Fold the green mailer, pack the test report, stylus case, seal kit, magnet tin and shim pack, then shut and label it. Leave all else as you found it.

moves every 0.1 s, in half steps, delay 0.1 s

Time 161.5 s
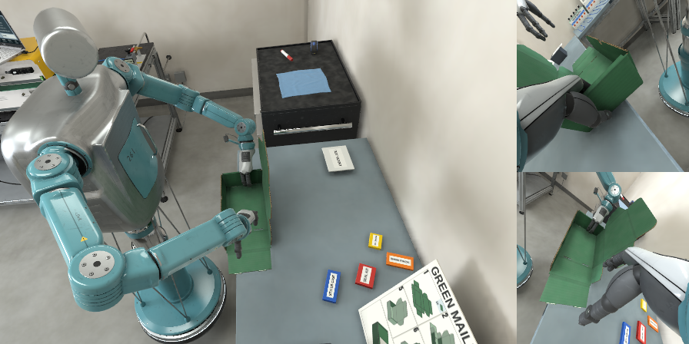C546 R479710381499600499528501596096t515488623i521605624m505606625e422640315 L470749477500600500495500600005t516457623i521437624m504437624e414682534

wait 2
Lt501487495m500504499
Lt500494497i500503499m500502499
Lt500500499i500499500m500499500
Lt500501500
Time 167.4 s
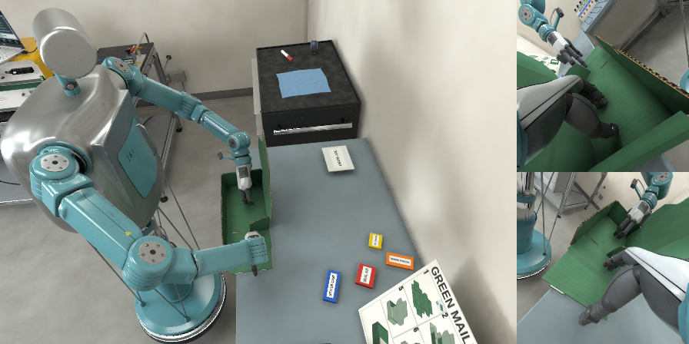C546 R481746385501600499493501600096t515488623i522606624m504607625e433662335 L471749455507600501485500599044t516485624i521428625m504424625e416686524

R415502459e450476432 Lt500496500
R398504469
R392504479
R399504489
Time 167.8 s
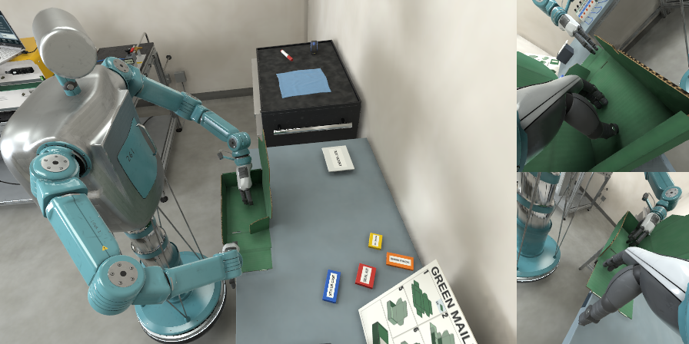C546 R461746376501600499493501600096t515488623i522606624m504606625e422658321 L471749455507600501485500599044t516485624i521428625m504424625e416686524

R424500515
R454498539
R490500547e523500515
R520502546 Lt500495500
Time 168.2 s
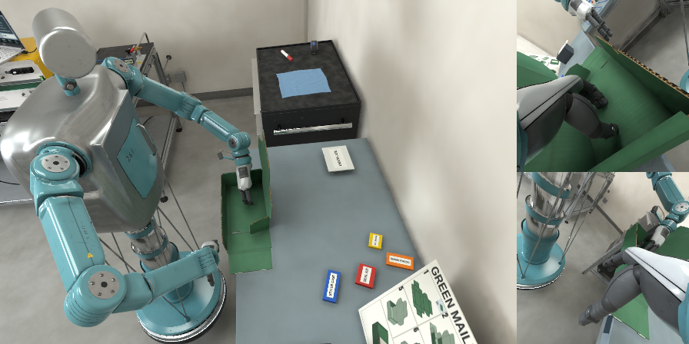C546 R447746382501600499493501600096t515488623i522606624m504606625e416655315 L471749455507600501485500599044t515485624i521428625m504424625e416686524

R554500538
R574500532
R577500535
R564502545m499500501
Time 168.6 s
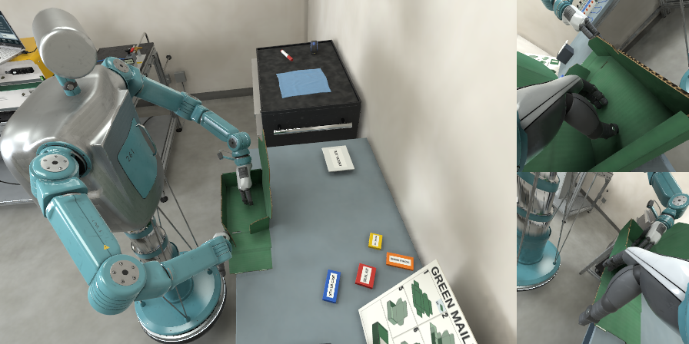C546 R458746388500600499493501600096t515488623i522606624m505606625e422657321 L471749455507600501485500599044t516485624i521428625m504424625e416686524

R544502557
R524502566m499501500
R506502569e534500540
R491500563
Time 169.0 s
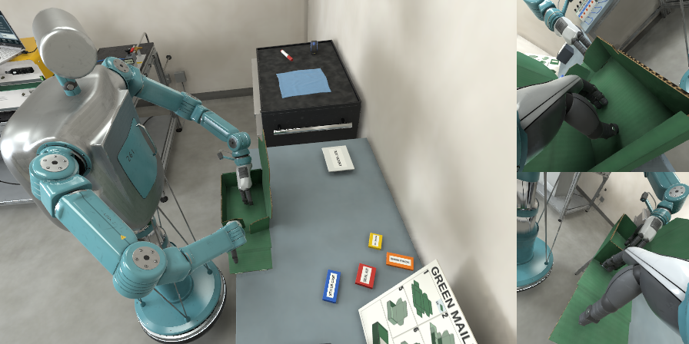C546 R465746401500600499493501600096t515488623i522605624m504605626e430661330 L471749455507600501485500599044t516485624i521428625m504424625e416686524

R483500548
R485502531
R498502510i500503499
R509502489
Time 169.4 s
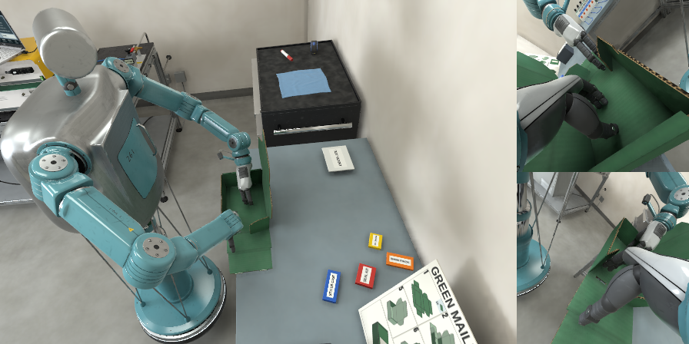C546 R462746409501600499493501600096t515488623i521604625m504607625e434660335 L471749455507600501485500599044t516485624i521428625m504424625e416686524

R520502462
R522500437
R511502417
R498504420
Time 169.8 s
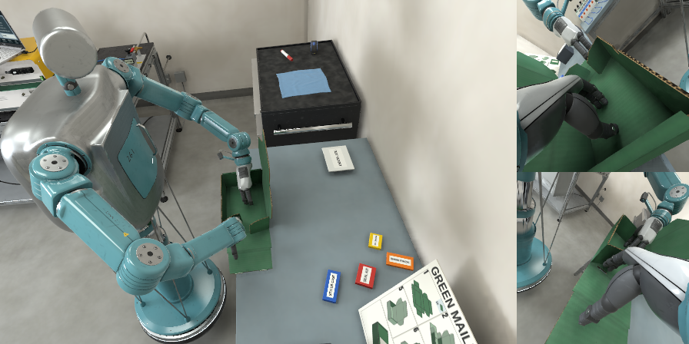C546 R465746400501600499493501600096t515488623i521607624m504607625e432660332 L471749455507600501485500599044t516485624i521428625m504424625e416686524

R497504450i500499500
hold
hold
hold
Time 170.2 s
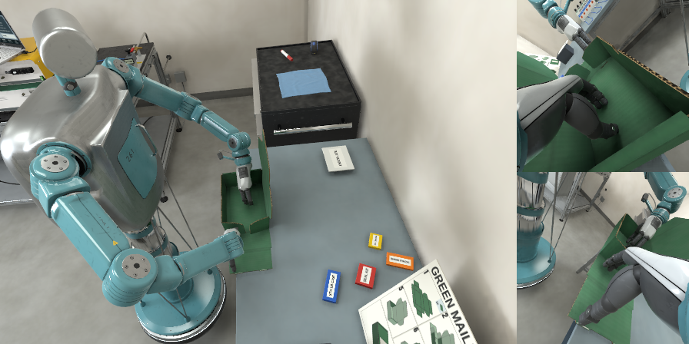C546 R464746391501600499493501600096t515487623i521605624m504607625e427660326 L471749455507600501485501599044t516485624i521428625m504424625e416686524

hold
Lt500496500
hold
R506502500
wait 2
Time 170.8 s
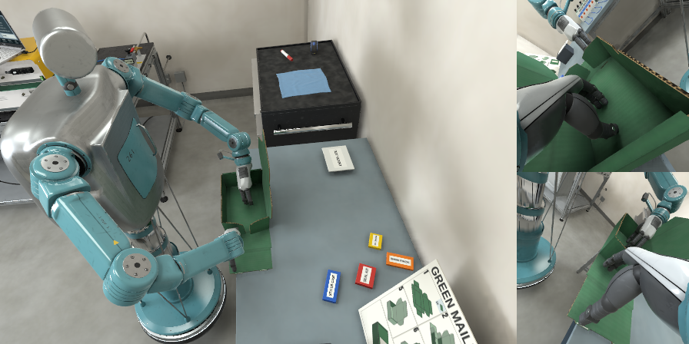C546 R464746391501600499493501600096t515487623i521606624m504607625e427660326 L471749455507600501485501599044t516485624i521428625m504424625e416686524

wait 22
R500498497497498497500e504488499
R487480485488490479500 L494536508
R474462472479482460500
R464462467479478450500
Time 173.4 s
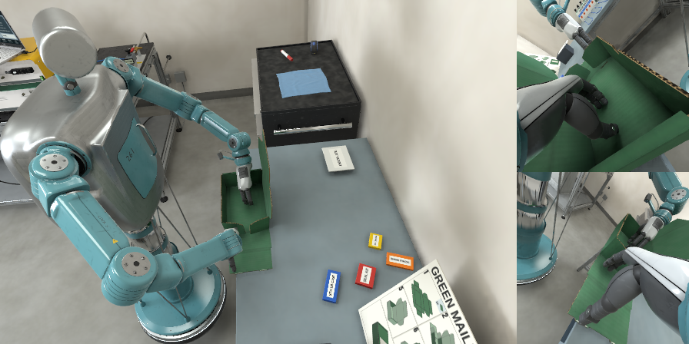C546 R463745390507600495490505599096t515487623i521606624m504607625e427656324 L471749455507600501485501599044t516485624i521428625m504424625e416686524

R466472469482478447500 Lt500495500
R468484472484478448500
R471492472489478447500
R474498472493480446500
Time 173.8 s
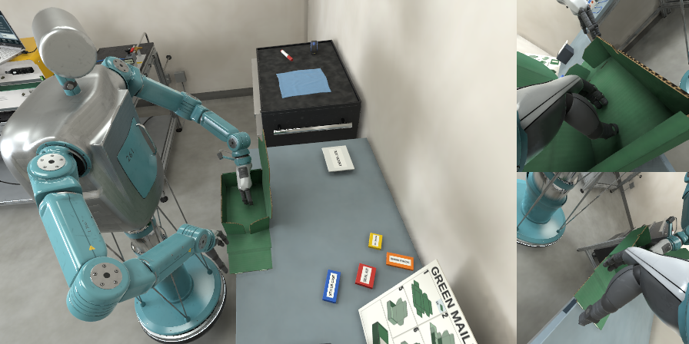C546 R457738383544589486481525595096t515487623i521606624m504607625e416650314 L471749455507600501485501599044t515485624i521428625m504424625e416686524

R477506473494480447500
R483520477499484456500
R489532483503486466500
R488540486504488471500
